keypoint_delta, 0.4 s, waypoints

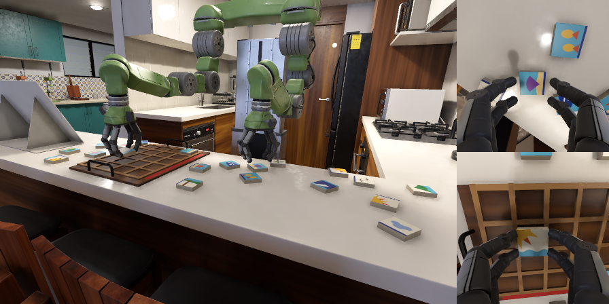R -345 215 800, -2 100 9, 44 -7 89, 47, tips 18 -31 146, 18 32 146, -18 32 146, -18 -31 146. L 100 221 771, -1 100 0, -95 -1 -31, 54, tips 18 35 147, 18 -35 147, -18 -34 146, -18 34 147. Base. Camera 1225, 1 26 97, 100 -2 0

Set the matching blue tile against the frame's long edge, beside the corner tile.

R500501499506498512492501486t500509499i500487497m500487497r500513497 L502502500498500496506499500t500500500i500500499m500500500r500500500 B500500500
